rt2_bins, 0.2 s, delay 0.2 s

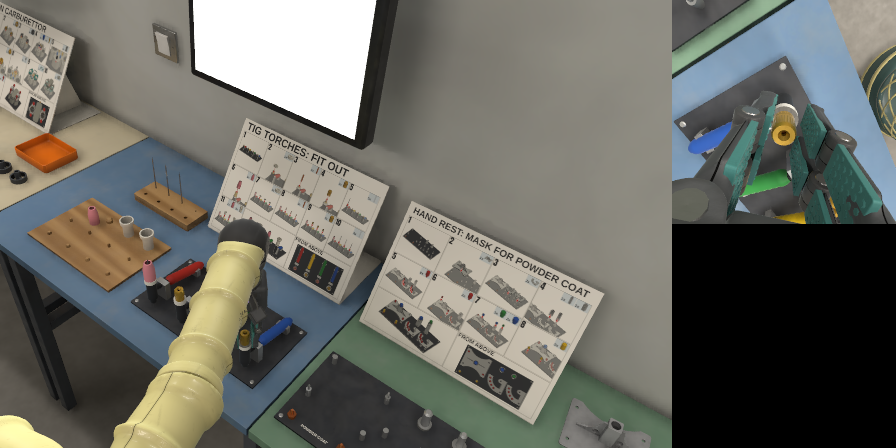R 564 -518 118, -1 -1 -100, -70 72 0, 24. Base. Camera 21 -1010 1026, 66 39 -64, 57 -81 10

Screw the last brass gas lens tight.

0 128 128 128 128 128 128 255 128 128 128
